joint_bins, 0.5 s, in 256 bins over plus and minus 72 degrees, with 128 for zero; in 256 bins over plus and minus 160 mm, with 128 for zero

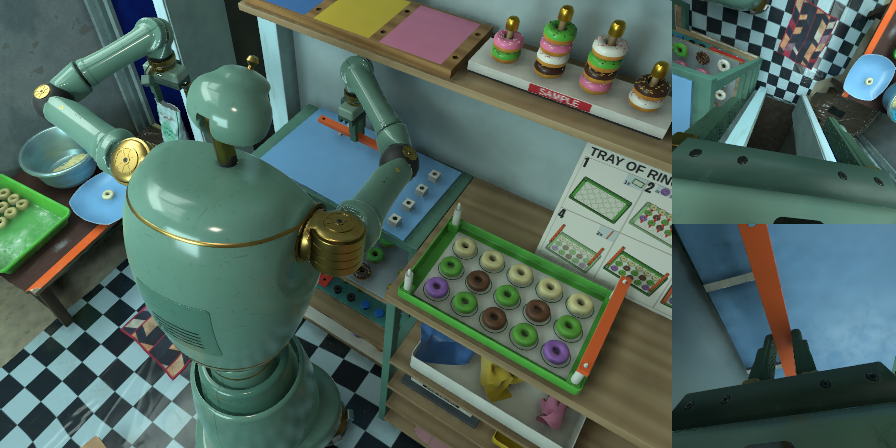R joints 90 4 -62 63 115 -135 22, 606 -35 72, 0 0 -100, -99 17 0, 21. L joints 141 84 -109 117 149 -131 80, 407 421 169, 0 0 -100, 1 100 0, 110. Torso joints 217. Base. Camera -446 -562 1105, 55 32 -77, 47 -88 -3

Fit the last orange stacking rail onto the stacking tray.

131 139 123 144 140 126 147 29 128 128 128 128 128 128 128 255 128 128 128 128
